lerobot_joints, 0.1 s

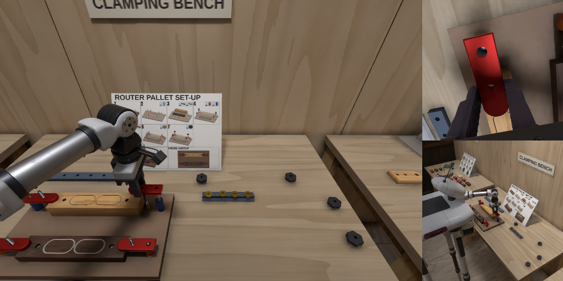R joints -84 102 84 112 77 91 61, 643 205 126, 1 0 -100, -100 0 -1, 30. Torso joints 555. Base. Head 0 37. Camera 257 0 581, 80 0 -60, 0 -100 0
{"j1.pos": -84.5, "j2.pos": 102.0, "j3.pos": 83.7, "j4.pos": 112.2, "j5.pos": 76.8, "j6.pos": 90.9, "j7.pos": 61.2, "grip.pos": 27, "t1.pos": 554.8, "forward.pos": 0.0, "left.pos": 0.0, "turn_left.pos": 0.0, "pan.pos": 0.0, "tilt.pos": 36.6}

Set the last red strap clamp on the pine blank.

{"j1.pos": -84.2, "j2.pos": 101.3, "j3.pos": 84.7, "j4.pos": 112.1, "j5.pos": 77.7, "j6.pos": 90.3, "j7.pos": 61.3, "grip.pos": 0, "t1.pos": 554.8, "forward.pos": 0.0, "left.pos": 0.0, "turn_left.pos": 0.0, "pan.pos": -0.1, "tilt.pos": 36.6}
